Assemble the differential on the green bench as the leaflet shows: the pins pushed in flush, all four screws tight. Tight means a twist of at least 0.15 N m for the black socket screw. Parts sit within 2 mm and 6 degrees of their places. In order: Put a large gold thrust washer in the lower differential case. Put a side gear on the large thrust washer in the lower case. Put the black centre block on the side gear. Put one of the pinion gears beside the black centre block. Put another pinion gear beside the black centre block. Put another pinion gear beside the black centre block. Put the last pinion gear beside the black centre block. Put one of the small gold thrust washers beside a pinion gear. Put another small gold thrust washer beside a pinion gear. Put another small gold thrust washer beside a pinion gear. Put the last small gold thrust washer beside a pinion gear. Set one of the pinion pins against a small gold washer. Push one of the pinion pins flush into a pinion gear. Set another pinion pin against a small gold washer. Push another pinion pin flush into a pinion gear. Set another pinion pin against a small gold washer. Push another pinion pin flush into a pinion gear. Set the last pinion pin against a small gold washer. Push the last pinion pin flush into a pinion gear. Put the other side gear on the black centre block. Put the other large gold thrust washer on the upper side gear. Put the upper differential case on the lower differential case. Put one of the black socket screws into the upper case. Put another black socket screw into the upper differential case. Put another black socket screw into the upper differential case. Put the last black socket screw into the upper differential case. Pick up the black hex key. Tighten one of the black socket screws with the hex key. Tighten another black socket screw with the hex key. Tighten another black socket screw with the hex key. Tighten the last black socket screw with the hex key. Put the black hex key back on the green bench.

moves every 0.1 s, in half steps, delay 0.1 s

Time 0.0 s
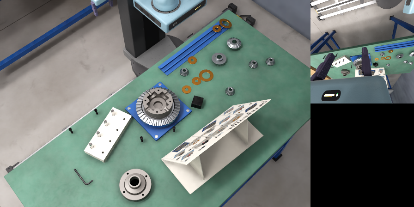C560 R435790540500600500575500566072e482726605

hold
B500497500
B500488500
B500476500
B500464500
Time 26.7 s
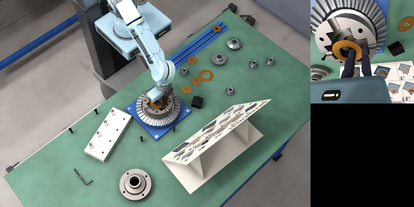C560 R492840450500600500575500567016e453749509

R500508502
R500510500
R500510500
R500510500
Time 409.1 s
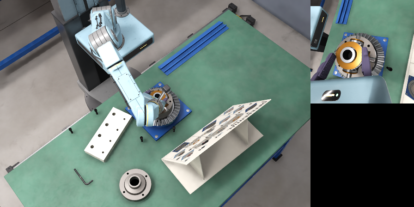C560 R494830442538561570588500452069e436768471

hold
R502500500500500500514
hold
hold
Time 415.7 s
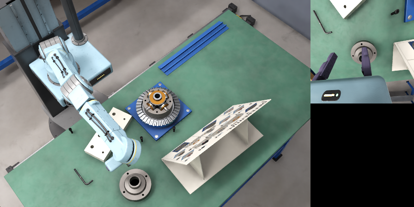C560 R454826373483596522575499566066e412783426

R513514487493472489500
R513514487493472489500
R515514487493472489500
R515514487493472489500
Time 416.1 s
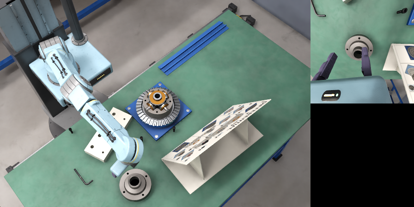C560 R456829371485598514561497579066e411782425

R515514487493472487503
R513514487493472487500e485502491
R515514487495472490500
R515514487495472490496
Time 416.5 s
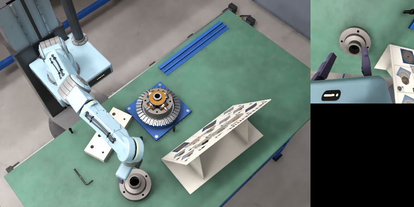C560 R460833367492600506539497592069e408783424

R515512487493472489495
R513516487493474491500
R513522491495478492500
R506528494498488494500
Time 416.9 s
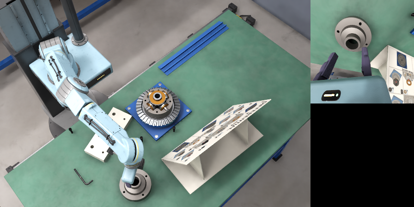C560 R463836365498600500519500598064e407784423

R500530498500496498500
R502530500
R502522500
R500510500
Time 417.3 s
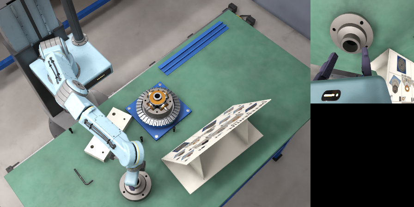C560 R464842364500600500515500599064e406786421

hold
hold
hold
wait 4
R502508502
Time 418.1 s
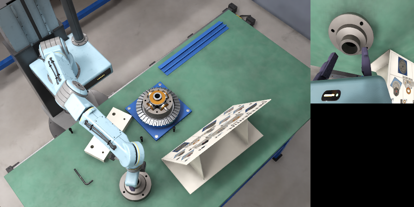C560 R464843364500600500516500599064e406786421

R502516502
R502520502
R500518502
R500516500
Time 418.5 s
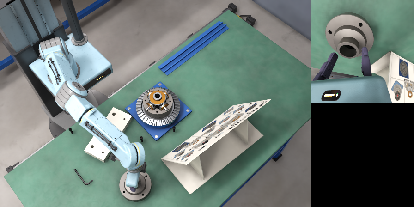C560 R464847365500600500516500599064e405787421

R500516498
R500516498
R500516500500500500493
R500510498
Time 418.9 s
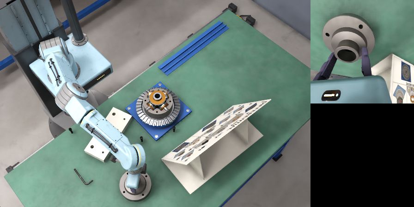C560 R464850364500600500516500599063e405788420

R498502496
R500500496
R500500496
hold
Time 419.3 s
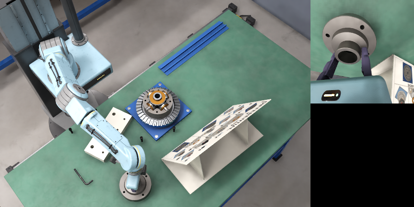C560 R464851364500600500516500599057e406789420

R500500498
R500500498498500500493
hold
R500498502500500500500
hold
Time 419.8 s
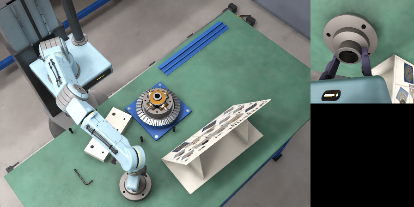C560 R464851363500600499515501599052e406789420

R500500502
R500500502500500500490e494500494
R500500502500500500490
R500500502500500500490
hold
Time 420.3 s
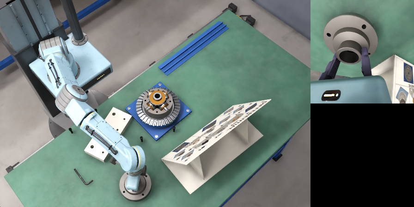C560 R464851363500600500515500599052e405789419

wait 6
R502496502
R502492502
R502486502
R500478502
R500470502
R500464502
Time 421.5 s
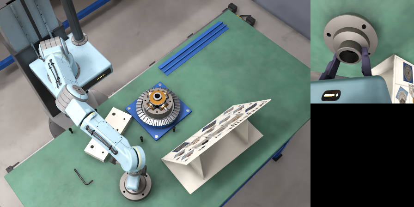C560 R464851363500600501515499599052e405789419

R500462502
R500464504
R500462504
hold
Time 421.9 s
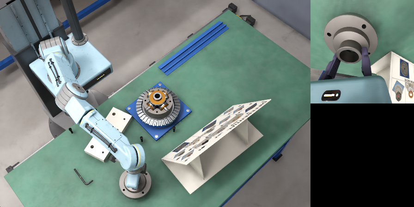C560 R464845364500600501515499599052e405786421

hold
hold
hold
R498486500496500502500
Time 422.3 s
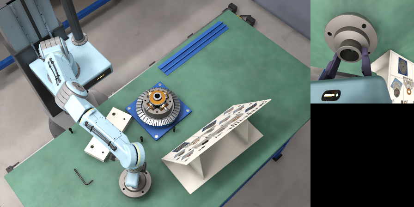C560 R464844364501600501515499599052e406786421

R498486500494500502500
R500486500
hold
hold
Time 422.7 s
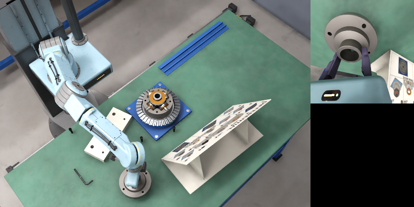C560 R464844364500600500515500599052e405786421

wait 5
R498486502
R498484504
R500482504
R500480502
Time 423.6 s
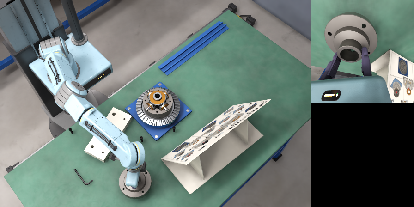C560 R464844364500600500515500599052e405785421

R500480502496502500500
R500480504
R500480506
R502480506
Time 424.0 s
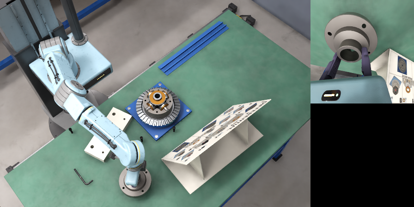C560 R464842365501600500516500599052e405784422

R500480506498502502500
R500480506
R500478506
R502476506
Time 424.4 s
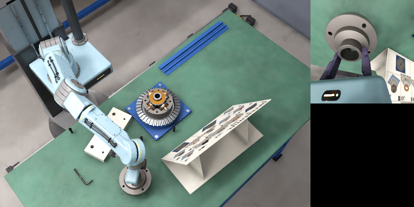C560 R465841366500600500517500599052e405783422

R502490506498502500500
R500480504
R500484504
R499476508498500500490
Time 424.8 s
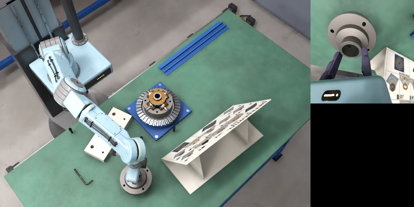C560 R465837367501600499518500598042e405780423

R502506506502502502460
R500502500500500500460
hold
hold
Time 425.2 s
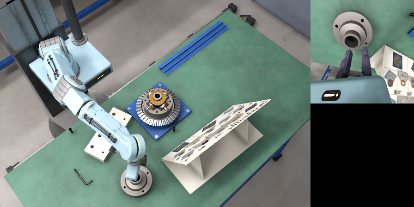C560 R465836368501600499518501598011e405780423

hold
R500500500
R500500500500500500540
R500504500500500500540
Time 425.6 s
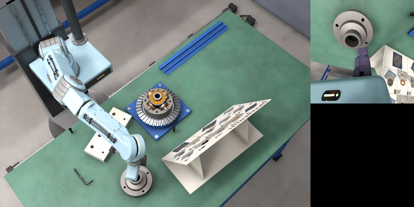C560 R465836368501600499518501598000e405780423

R498508500500502500540
R498510502500504502540
R498510504502504502540
R498512502502502500532
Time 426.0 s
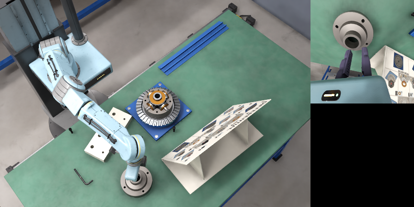C560 R465838368500600499520501598039e405780423

R498512500500502500500
R500510502
R500510502
R500510498
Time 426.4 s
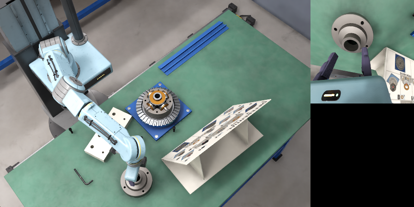C560 R465840368500600500521500598064e404781423

R500510498
R500510500
R500510502
R500510500
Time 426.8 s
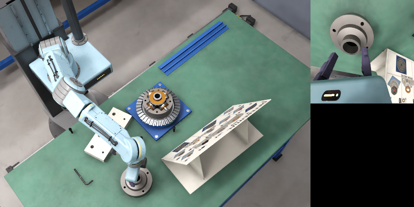C560 R465843368500600500521500598064e404781422

R500510500
R498510500
R498510502
R498512500
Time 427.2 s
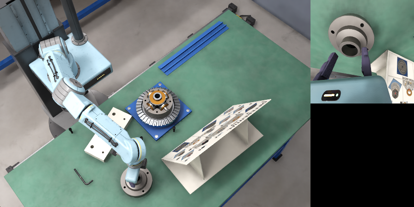C560 R464845368500600500521500598064e404782422

R500512498
R500512498
R500510500
R500510500
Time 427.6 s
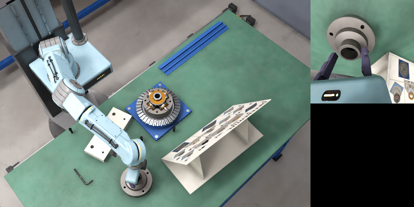C560 R464848368500600500521500598064e404783421

R502512500
R502512500
R502510500
R500508500
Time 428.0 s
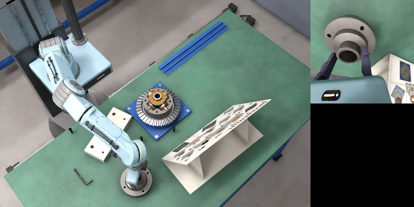C560 R465850368500600500521500598064e404784421

R500506500
R500504500
hold
hold
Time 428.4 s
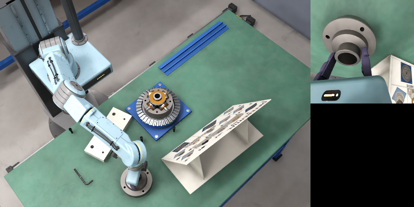C560 R465851368500600500521500598064e404785421

hold
R498500500500500500492
hold
R498500498
R498498496500500500460
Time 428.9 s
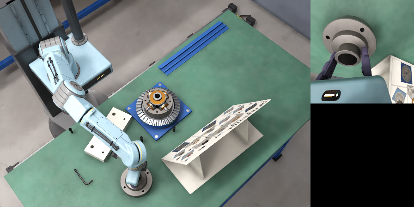C560 R464851368500600500521500598056e404785421

R498498496500500500460
R500500502500500500460
R502500502500500500490
R502500502500500500490
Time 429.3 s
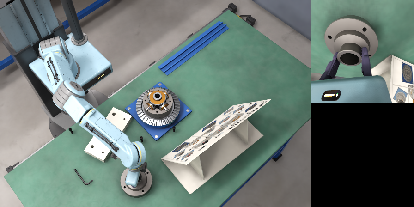C560 R464851367500600500521500598052e404785420

R502500502500500500490
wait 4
R502498502
R502496504498500502500
R502494504494500502500
R502490504492500501500
R502488504490500501500
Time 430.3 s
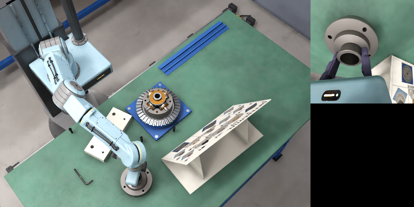C560 R464851368500600499521501598052e404784421

R502488504486500503500
R502486504486500503500
R502486506484500503500
R504486506484500503500
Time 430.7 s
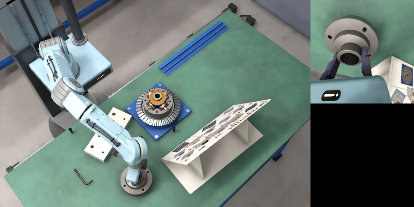C560 R464851369498600491522509597052e403780423

R504486506482500505500
R504486506482500505500
R504486506482500503500e499476514
R504486506482498503500
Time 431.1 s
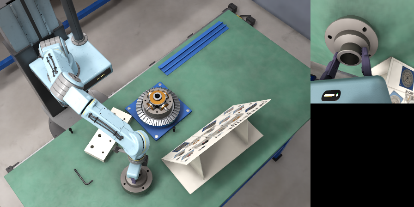C560 R465850370496598482521518596052e403777425

R506480506480498503500
R503480508480500505500
R501480508480500505500
R501480508480500503500
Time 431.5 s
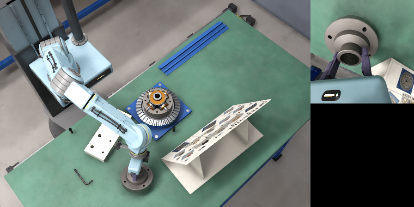C560 R465849372493595470520531593052e404772428

R501480508480500503500
R501480508482500505500
R501480508484500505500
R499476508484500503500
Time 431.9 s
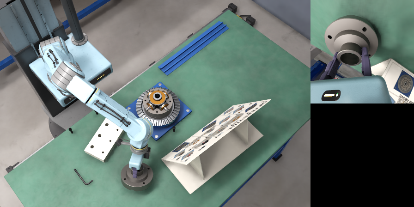C560 R466848373491592461520540590052e406769431

R499476508484500503500
R502476506486500503500
R502478504490500501500
R498478504488500501500
